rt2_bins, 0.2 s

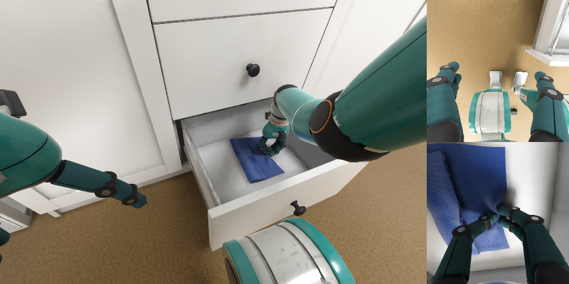R 495 -387 121, 0 1 -100, -17 -99 -1, 0, tips 0 -8 145, 12 8 145, -12 8 145. L 298 95 415, 0 0 -100, -1 -100 0, 126, tips 0 75 145, 12 -74 147, -12 -74 147. Camera 164 -30 626, 65 -26 -72, -37 -93 0

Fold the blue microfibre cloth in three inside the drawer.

0 128 129 131 126 127 128 255 128 128 128 128 128 128 128 128 128 128 128 128 128 128 128 0 128 128 128 128 128 128 128 128 128
